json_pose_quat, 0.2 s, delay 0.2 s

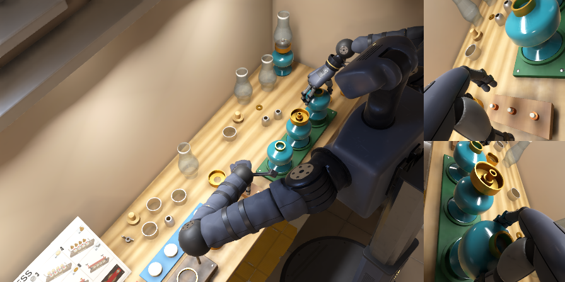R 438 -308 151, 0 0 -100, 37 93 0, 93, tips 15 -5 124, 24 102 125, 6 102 126, -10 43 56, -22 41 51. L 397 144 92, 0 0 -100, -75 66 0, 81, tips 15 1 124, 24 -95 125, 6 -95 125, -10 -40 66, -21 -40 59. Base. Camera -246 708 1479, 50 -34 -79, -68 -73 -11
{"right": {"position": [0.438, -0.308, 0.151], "rotation": [0.001, 0.187, 0.982, 0.000], "gripper": 0.093, "thumb": [0.015, -0.005, 0.124], "index": [0.024, 0.102, 0.125], "middle": [0.006, 0.102, 0.126], "ring": [-0.010, 0.043, 0.056], "little": [-0.022, 0.041, 0.051]}, "left": {"position": [0.397, 0.144, 0.092], "rotation": [0.002, 0.413, -0.911, -0.002], "gripper": 0.081, "thumb": [0.015, 0.001, 0.124], "index": [0.024, -0.095, 0.125], "middle": [0.006, -0.095, 0.125], "ring": [-0.010, -0.040, 0.066], "little": [-0.021, -0.040, 0.059]}, "base": [0.000, 0.000, 0.000]}

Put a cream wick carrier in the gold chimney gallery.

{"right": {"position": [0.438, -0.308, 0.129], "rotation": [0.004, 0.187, 0.982, -0.003], "gripper": 0.078, "thumb": [0.016, 0.027, 0.125], "index": [0.023, 0.085, 0.128], "middle": [0.006, 0.088, 0.126], "little": [-0.021, 0.041, 0.051]}, "left": {"position": [0.396, 0.141, 0.066], "gripper": 0.056, "thumb": [0.015, -0.013, 0.124], "index": [0.024, -0.081, 0.125], "middle": [0.006, -0.082, 0.125], "little": [-0.022, -0.040, 0.059]}}
